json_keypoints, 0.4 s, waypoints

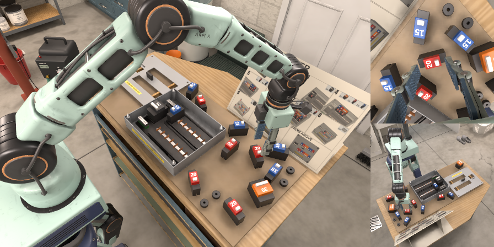R 588 -220 115, -1 1 -100, -53 -85 0, 54. Base. Camera 80 -432 774, 43 50 -75, 75 -66 -1
{"arm": {"points": [588.7, -221.0, 235.0, 607.4, -188.7, 115.1, 567.8, -251.5, 115.0]}, "base": [0.0, 0.0, 0.000]}

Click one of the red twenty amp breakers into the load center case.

{"arm": {"points": [589.9, -220.5, 209.9, 608.9, -188.7, 89.9, 569.3, -251.6, 90.0]}}
